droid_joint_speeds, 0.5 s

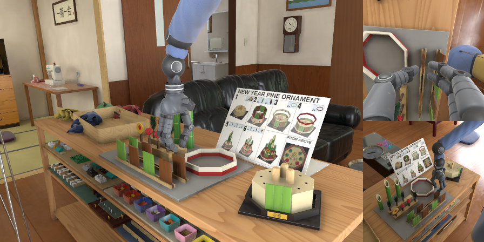R joints 81 42 -114 109 -63 -16 -23, 632 -237 140, 0 0 -100, -100 5 0, 20, tips 0 -22 176, 15 20 178, -15 20 178. Torso joints 932. Camera -20 -967 476, 66 71 -25, 73 -69 -4

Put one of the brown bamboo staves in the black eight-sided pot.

[-0.10, -0.02, -0.01, -0.10, 0.09, -0.05, -0.08, 0.87, 0.000, 0.000, 0.000, 0.000, 0.000, 0.000, 0.000, 0.000, 0.000, 0.000]
